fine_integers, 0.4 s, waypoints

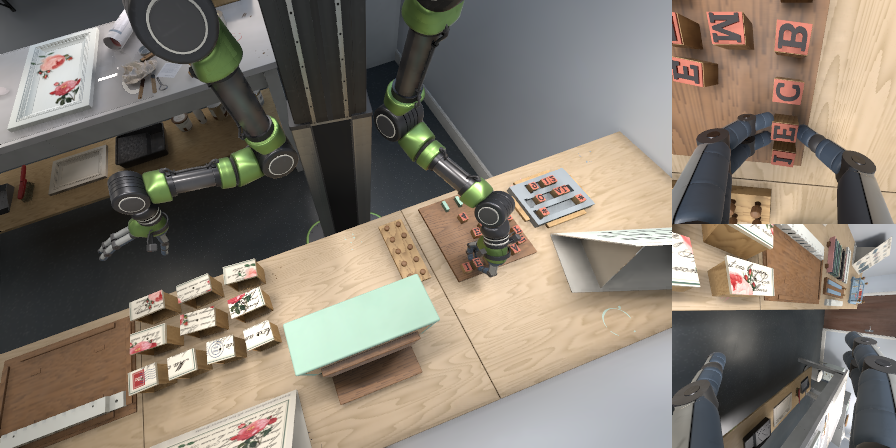R 218 -595 1082, 26 -72 -65, 22 -61 76, 126, tips 0 -75 146, 12 74 147, -12 74 147. L 355 371 890, -4 -1 -100, 98 17 -4, 24, tips 0 21 145, 12 -20 147, -12 -20 146. Base. Camera 611 -22 1799, -46 -2 -89, 15 98 -10
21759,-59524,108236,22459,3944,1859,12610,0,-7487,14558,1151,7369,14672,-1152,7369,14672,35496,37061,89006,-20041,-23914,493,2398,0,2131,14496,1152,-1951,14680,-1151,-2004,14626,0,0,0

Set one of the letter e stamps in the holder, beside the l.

21755,-59524,108238,22464,3945,1856,12610,0,-7483,14560,1152,7360,14675,-1151,7360,14675,35508,37131,89564,-20040,-23912,492,898,0,1330,14261,1152,-1151,14480,-1151,-1500,14471,0,5,0
